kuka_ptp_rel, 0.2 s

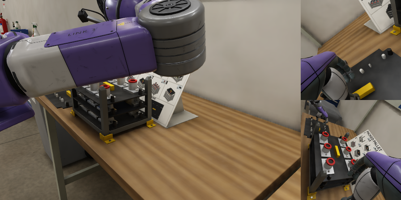R joints 125 42 -80 123 87 -69 35, 418 -16 279, 1 0 -100, 65 76 1, 50, tips 15 14 124, 23 79 125, 6 80 126, -10 40 66. L joints 120 88 -116 74 110 -39 -25, 457 586 73, 0 0 -100, -100 2 0, 34, tips 15 -23 124, 23 -71 125, 6 -71 125, -10 -40 66. Torso joints 466. Base. Camera 44 -641 451, 58 73 -36, 78 -62 0

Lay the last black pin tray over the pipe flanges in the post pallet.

R: PTP_REL {A1 1.62, A2 7.27, A3 0.20, A4 3.98, A5 -0.28, A6 -2.72, A7 4.47}
L: PTP_REL {A1 0.08, A2 -0.01, A3 0.07, A4 -0.09, A5 0.04, A6 -0.10, A7 -0.07}
L: GRIP(34.1)
